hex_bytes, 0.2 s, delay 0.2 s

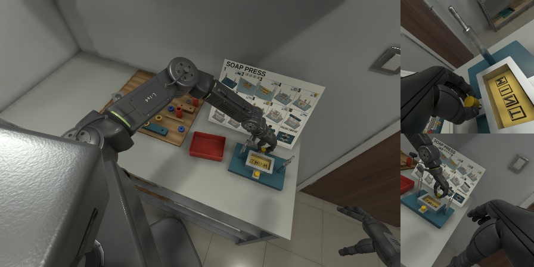R 375 503 52, -21 96 19, 31 -12 94, 81, tips 13 -10 103, 18 89 104, 3 90 105, -11 90 102, -24 88 86. L 298 688 379, -1 100 -2, -99 -1 11, 13, tips 13 -26 104, 21 -51 105, 5 -52 105, -8 -36 47, -18 -35 43. Base. Camera 753, 3 83 55, 100 -4 0

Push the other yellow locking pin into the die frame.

8008008008008008000008008008008008008008008008008008008008008008007FB7FD81E800800800FFF800800800800800800800800800800800800800800800800800800
